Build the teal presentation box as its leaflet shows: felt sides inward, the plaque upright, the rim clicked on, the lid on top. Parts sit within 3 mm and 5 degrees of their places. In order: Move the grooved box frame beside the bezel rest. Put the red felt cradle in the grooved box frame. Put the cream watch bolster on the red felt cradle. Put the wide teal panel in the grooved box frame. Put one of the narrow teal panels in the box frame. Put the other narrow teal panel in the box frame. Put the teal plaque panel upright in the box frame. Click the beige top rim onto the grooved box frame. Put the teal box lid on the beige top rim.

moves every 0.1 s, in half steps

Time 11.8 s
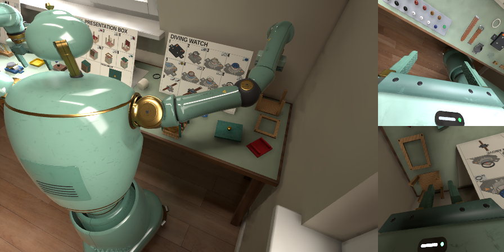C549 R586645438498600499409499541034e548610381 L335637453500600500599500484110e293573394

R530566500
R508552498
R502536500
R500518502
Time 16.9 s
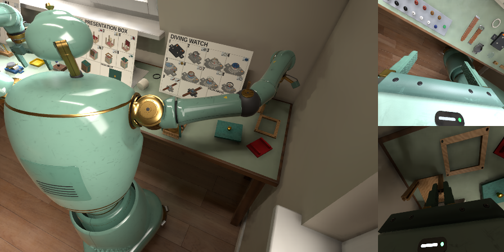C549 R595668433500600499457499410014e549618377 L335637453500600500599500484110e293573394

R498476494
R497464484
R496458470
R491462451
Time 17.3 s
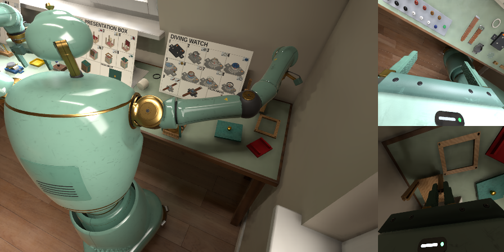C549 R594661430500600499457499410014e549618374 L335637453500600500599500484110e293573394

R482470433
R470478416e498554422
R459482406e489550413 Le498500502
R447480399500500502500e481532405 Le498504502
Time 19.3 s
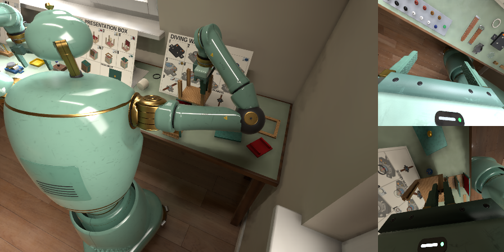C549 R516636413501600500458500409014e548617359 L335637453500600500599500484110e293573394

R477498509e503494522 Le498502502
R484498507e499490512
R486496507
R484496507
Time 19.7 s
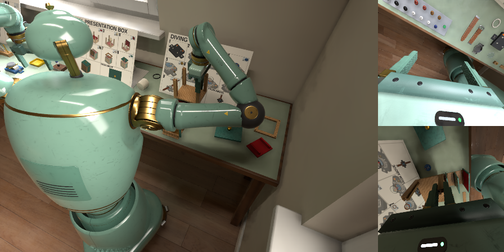C549 R513636414500600499458500409014e548615362 L335637453500600500599500484110e293574394

R484496507
R486498507
R486500507
R486500507
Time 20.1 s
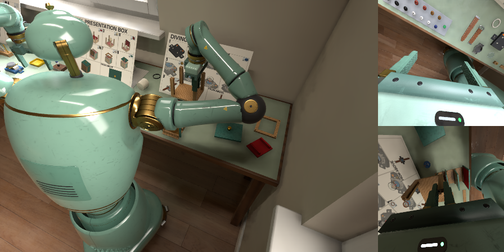C549 R509636416500600499458500409014e547609362 L335637453500600500599500484110e293574394

R486498507
R484496507
R484498505
R486498505
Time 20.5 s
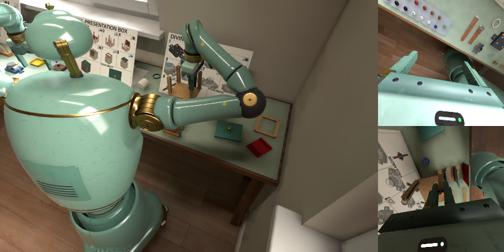C549 R506635417500600500458500409014e546604363 L335637453500600500599500484110e293574394

R479498509
R449498525
R414500541
R393502548
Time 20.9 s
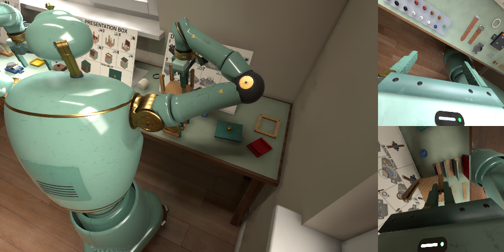C549 R495635423501600499458500409014e542591370 L335637453500600500599500484110e293574394

R391504550e447418589
R395510548e445436593
R399522547e441450593
R418546536e451474584
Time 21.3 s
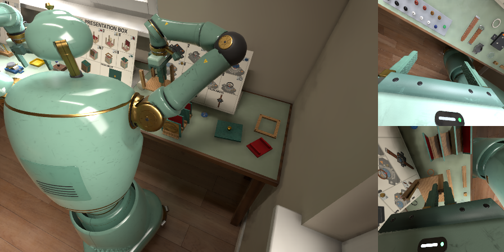C549 R473638433501600499458500409014e528575390 L335637453500600500599500484110e293573394

R443568525e468498572
R469572514
R486566505502498502500
R494554500
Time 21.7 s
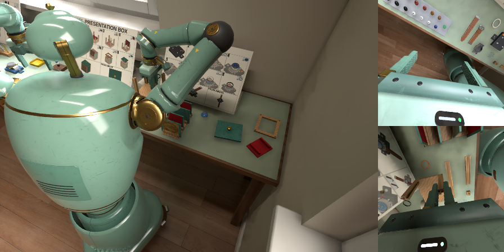C549 R464653437500600499459500409014e523575403 L335637453500600500599500484110e293574394

R498544500
R500534500
R500524500
R502512498
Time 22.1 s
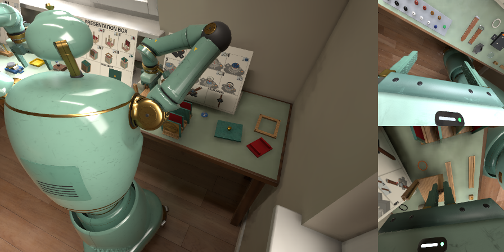C549 R464661437500600500459500409014e522577407 L335637453500600500599500484110e293574394

hold
R500498500
hold
hold
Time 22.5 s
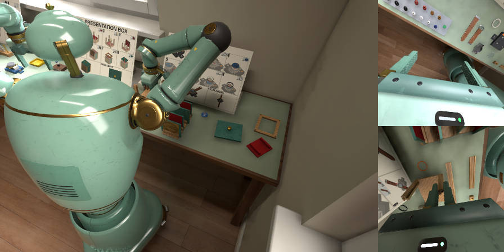C549 R464662437500600500459500409014e522578407 L335637453500600500599500484110e293574394

hold
R500504498
R500510498
R500518500e505516514
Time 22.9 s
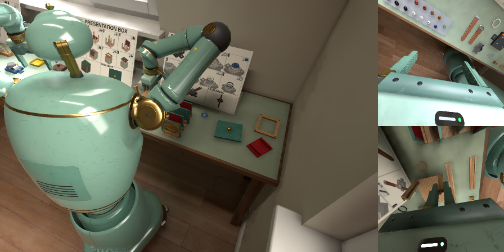C549 R464663437500600500459500409014e522578408 L335637453500600500599500484110e293574394

R500522500e509524519
R500518498e509524515
R500512498e508518508
R500506500
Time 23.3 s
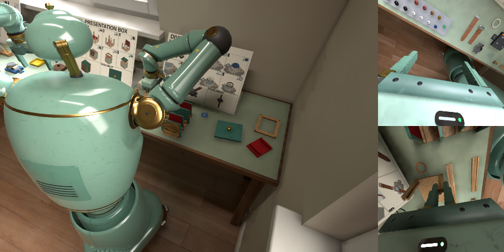C549 R464667437500600500459500409014e524582411 L335637453500600500599500484110e293574394

hold
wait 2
R500498498500500500517
hold
hold
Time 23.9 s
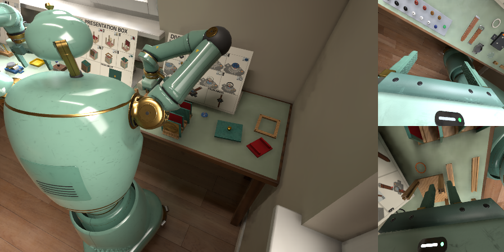C549 R464667437500600500459500409031e524583411 L335637453500600500599500484110e293574394

hold
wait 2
R498478500
R500454500
R500430498
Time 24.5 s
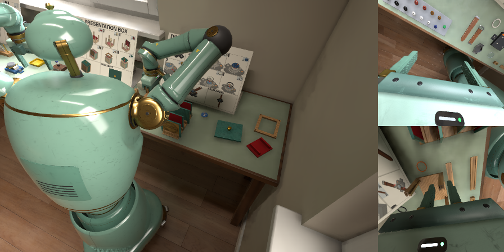C549 R464664437500600500459500409031e524581409 L335637453500600500599500484110e293574394

R500418498
R500426498e502482470
R500444500
R500470500
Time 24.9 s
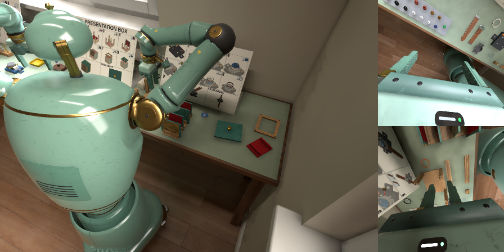C549 R464648437500600500459500409031e525576402 L335637453500600500599500484110e293574394

hold
hold
hold
hold
R500498500 B500500499
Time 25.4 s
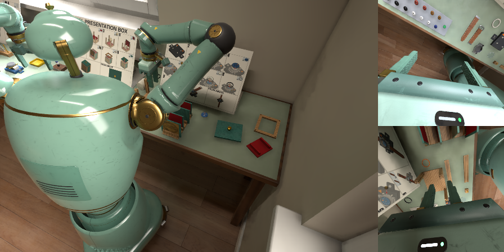C549 R464646437500600500459500409031e524576401 L335637453500600500599500484110e293574394

B496501490
B489502474
B482504457
B477505445
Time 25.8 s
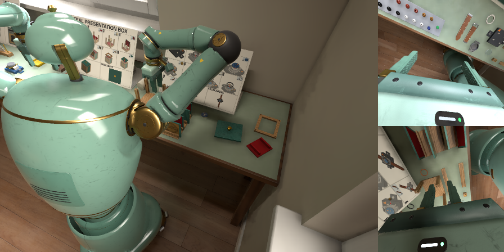C549 R470646426500600500451500413031e526576389 L343637454500600500597500475110e295574398

B475506439
B476506440
B479504448
B484503461
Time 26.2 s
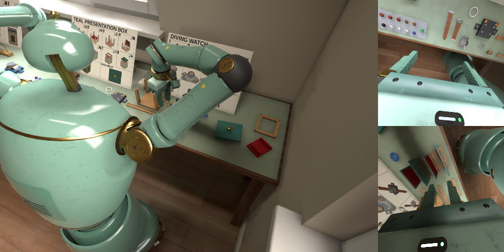C549 R479646405500600500437500422031e528576358 L358637454500600500591500460110e302574407

B492502480
hold
hold
hold
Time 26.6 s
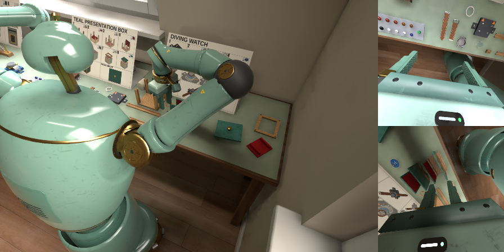C549 R479646403500600500435500424031e528576352 L360637454500600500591500458110e303574409

R500498496
hold
hold
hold
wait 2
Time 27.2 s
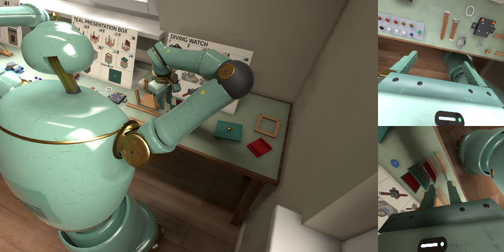C549 R479646402500600500435500424031e528576352 L360637454500600500591500458110e303574408

R504498500
R512496503502498498500
R520492505504494496500
R530488506504492494500e499494478
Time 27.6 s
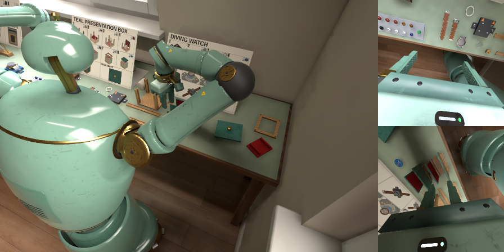C549 R483645403502600502438502422031e528576350 L360637454500600500591500458110e303574408

R542484506504490494500e498490470
R554480507506488492500e498492462
R562476507507488490500e498492458
R572472504507486488500e499496452
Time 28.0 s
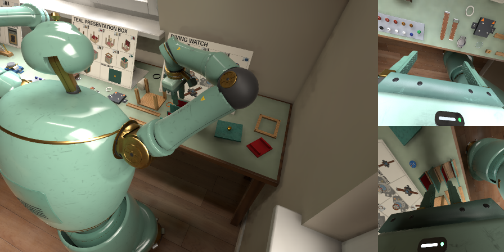C549 R495641405507600506445509417031e528574342 L360637454500600500591500458110e303574408

R580470500507482486500e499498446
R587468493507480486500e499502440
R595466485507478486500e499506436
R601464477505476486500e500510432
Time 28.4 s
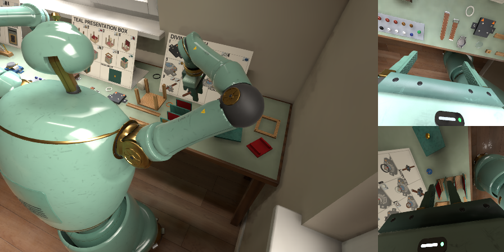C549 R514634403514598513460518410031e528576329 L360637454500600500591500458110e303574408

R602466469503474486500e500516434
R604472460501472486500e500524434
R605478452499470486500e500530434
R601486445499466488500e501536438
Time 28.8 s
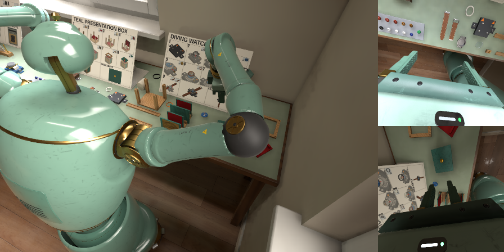C549 R534629396518597517479521405031e529581315 L360637454500600500591500458110e303574408

R595494441497464490500e503542442
R589506439494460492500e505548448
R583518438492456494500e506554454
R577530442492452494500e508558462
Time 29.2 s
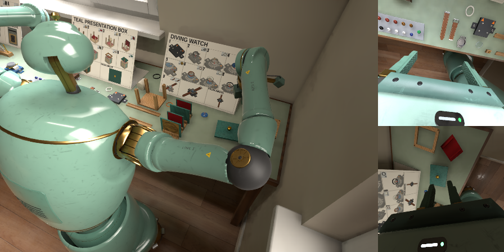C549 R555631382516596521514519403031e530592303 L360637454500600500591500458110e303574408

R569538448492450494500e510560470
R558546455490446495500e513562481
R548552463490442497500e517562491
R542558472490440497500e518558501
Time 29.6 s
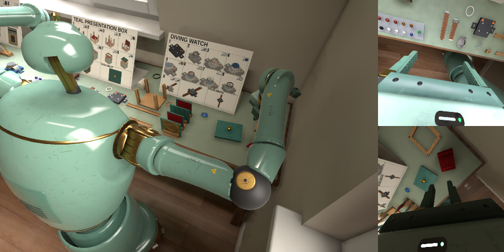C549 R567641374510597522552514416031e533606298 L360637454500600500591500458110e303574408

R535558484490438497500e518554507
R526558493490436497500e519552515
R520554499492434496500e521548523
R518548505492434496500e519540525
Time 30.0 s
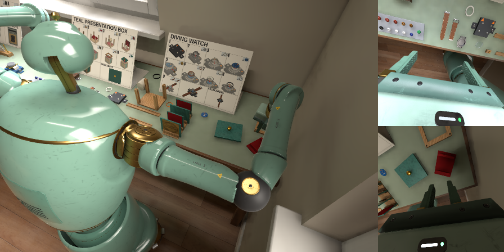C549 R573654373502598519586508449031e537617301 L360637454500600500591500458110e303574408

R515542511492436496500e520530531
R513538515492436496500e518522533
R511530515492438496500e516518533
R509524517490442493500
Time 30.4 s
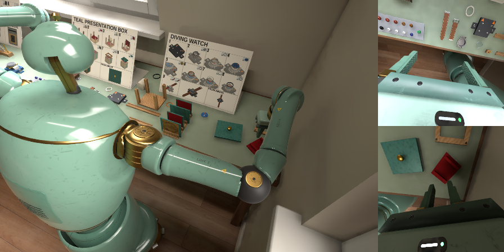C549 R575661376497599513599504488031e541622308 L360637454500600500591500458110e303574408

R509518517492446494500
R507512514492450496500e512506529
R509508513492454496500e511504527
R509504511492460496500e507494524 Le500500502
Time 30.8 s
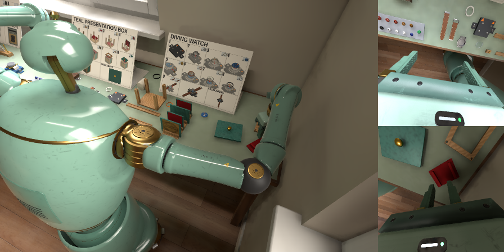C549 R577664380498600506596501529031e543624314 L360637453500600500591500458110e303573409

R508504508494466496500
R508498508494470496500
R506498504494476496500
R504498504496482498500
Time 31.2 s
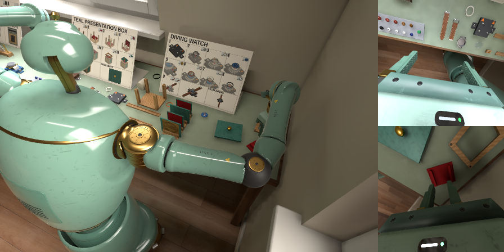C549 R579664381500600501588500548031e544623318 L360637454500600500591500458110e303574409

R504498502498488498500
hold
R500498498500498500500
hold
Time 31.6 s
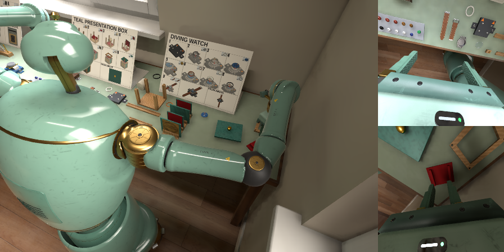C549 R579664382500600500586500552031e544623319 L360637454500600500591500458110e303574409

hold
R500506500500500500540
R500516500500502500540
R498528498500502500539
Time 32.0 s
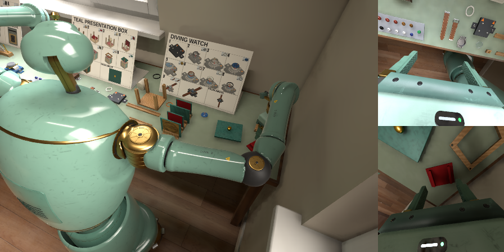C549 R579666382500600500586500551071e544624319 L360637454500600500591500458110e303574409

R498538498
R500544498
R500546498
R498544500
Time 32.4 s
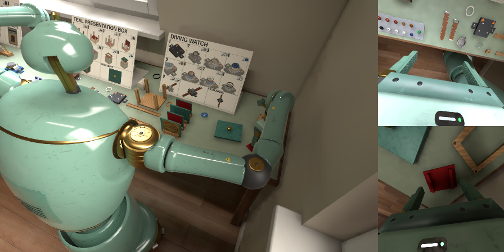C549 R579676382500600500586500551088e544625318 L360637454500600500591500458110e303574409

R500540500
R500530500
R500522500
R498510500
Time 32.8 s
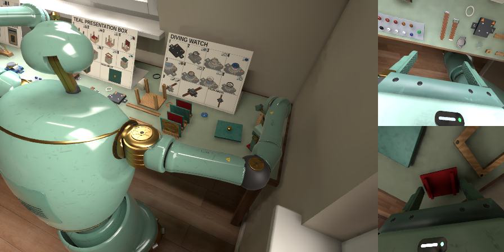C549 R579683382500600500586500551088e544626318 L360637454500600500591500458110e303574409

hold
hold
R500498498500500500460
R500500500500500500460
R500500500500500500460
